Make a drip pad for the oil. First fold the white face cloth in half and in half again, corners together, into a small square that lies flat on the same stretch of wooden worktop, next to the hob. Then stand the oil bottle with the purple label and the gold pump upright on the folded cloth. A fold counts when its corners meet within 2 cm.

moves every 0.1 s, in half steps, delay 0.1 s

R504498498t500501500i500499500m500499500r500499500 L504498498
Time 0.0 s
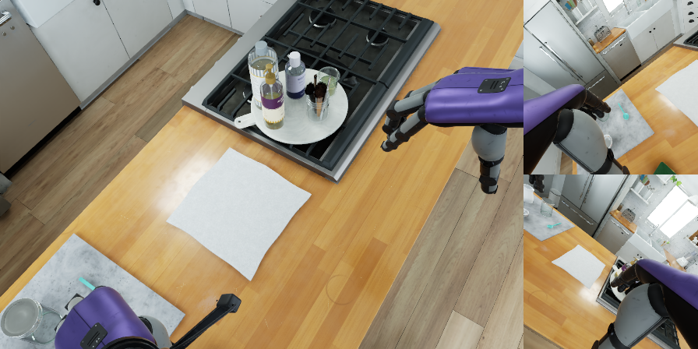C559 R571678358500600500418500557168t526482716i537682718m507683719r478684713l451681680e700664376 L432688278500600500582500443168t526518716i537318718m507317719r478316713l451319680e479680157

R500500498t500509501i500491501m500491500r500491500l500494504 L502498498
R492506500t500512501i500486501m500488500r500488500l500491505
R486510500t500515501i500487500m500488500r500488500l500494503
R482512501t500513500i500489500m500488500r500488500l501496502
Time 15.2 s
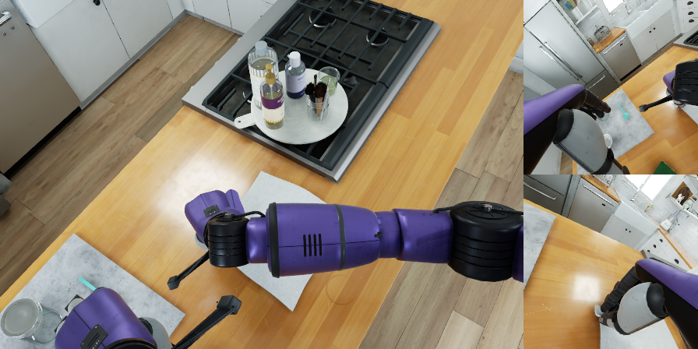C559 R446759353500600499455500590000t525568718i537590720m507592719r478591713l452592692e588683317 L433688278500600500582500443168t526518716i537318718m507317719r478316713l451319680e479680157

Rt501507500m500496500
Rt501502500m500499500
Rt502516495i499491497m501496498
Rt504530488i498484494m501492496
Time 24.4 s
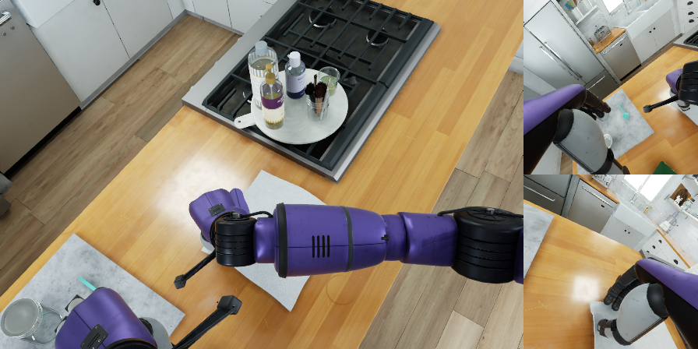C559 R448759354499600500455499589037t526550718i537613719m507613719r478613713l452617692e591688317 L433688278500600500582500443168t526518716i537318718m507317719r478316713l451319680e479680157

R504506500i500496500m500496500r500495500l500494500
Rt500499500i500496500m500495500r500495500l500494500
Ri500496500m500495500r500495500l500494500
Ri500496500m500495500r500495500l500494500
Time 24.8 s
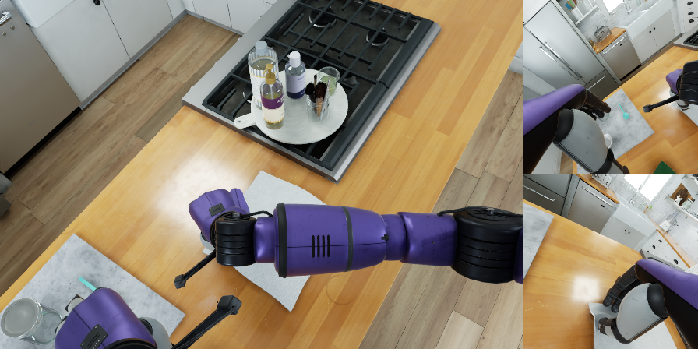C559 R448759354499600500455499589028t526553718i537607719m507607719r478607713l452609692e591688317 L433688278500600500582500443168t526518716i537318718m507317719r478316713l451319680e479680157

R504508498i500495500m500495500r500495500l500494500
Rt500499500i500495500m500495500r500494500l500494500
R504506498i500495500m500495500r500494500l500494500
Ri500495500m500495500r500494500l500494500
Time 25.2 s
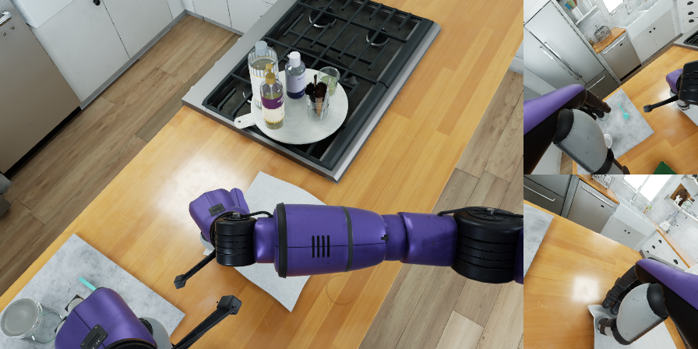C559 R448759354498600500455499589023t526552717i537602719m507601719r478600713l452602692e591688317 L433688278500600500582500443168t526518716i537318718m507317719r478316713l451319680e479680157

Ri500495500m500495500r500494500l500494499
Ri500495500m500495500r500494500l500494499
R504508498i500495500m500495500r500494500l500495500
Ri500495500m500495500r500495500
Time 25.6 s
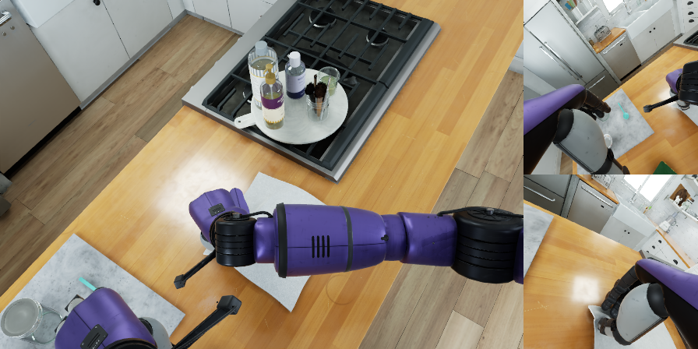C559 R448759354498600501455499589017t526552717i537595720m507594719r478592713l451594691e591688317 L433688278500600500582500443168t526518716i537318718m507317719r478316713l451319680e479680157

Ri500494500m500495500
Ri500494500m500495500
Rt501513498i499495498m500498499
R506506496t503528493i499488494m501495497
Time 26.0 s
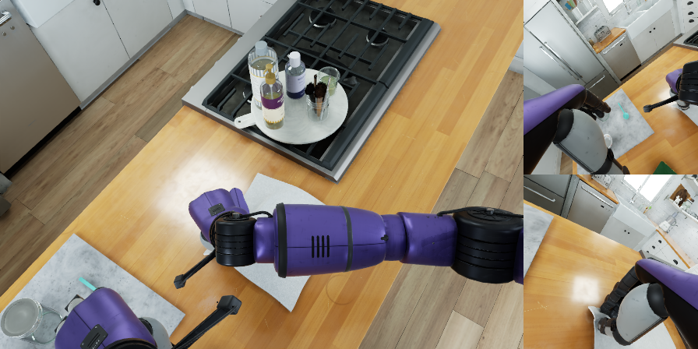C559 R448759354498600501455499589010t526552717i537589720m507588719r478588713l452592691e591688317 L433688278500600500582500443168t526518716i537318718m507317719r478316713l451319680e479680157

Rt504540488i498483492m501492496
R504506500t504534488
Rt503533488i498481493m500493497
R504506500t504533488i498480492m500492497
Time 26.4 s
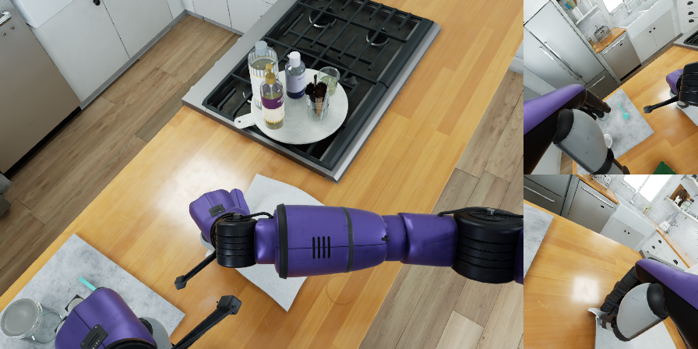C559 R448760354498600501455499589000t526563716i536588719m507585717r478588713l452592691e591688317 L433688278500600500582500443168t526518716i537318718m507317719r478316713l451319680e479680157

Rt504534488i498479492
R504508500m501493497
Rt504535488
Rt504536487
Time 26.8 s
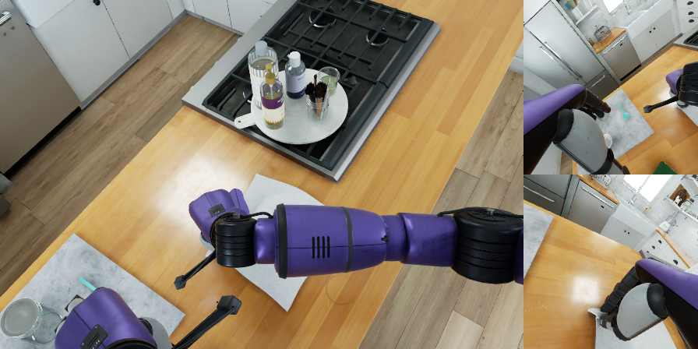C559 R448760354498600501455499589000t526562717i536588720m507584718r478588713l452592691e591688317 L433688278500600500583500443168t526518716i537318718m507317719r478316713l451319680e479680157

hold
hold
hold
R504508502
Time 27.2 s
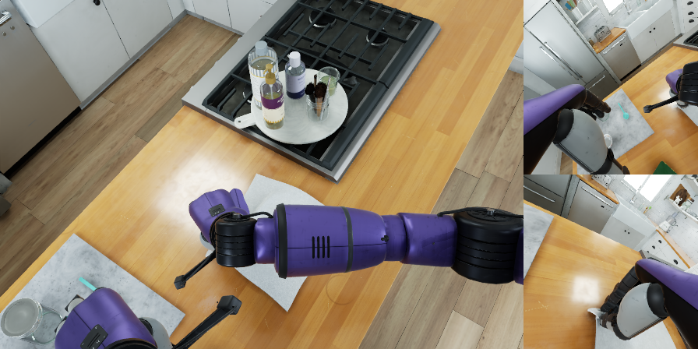C559 R448760354498600501455499589000t526563717i536588720m507585718r478588713l452592691e591688317 L433688278500600500582500443168t526518716i537318718m507317719r478316713l451319680e479680157

hold
hold
hold
hold
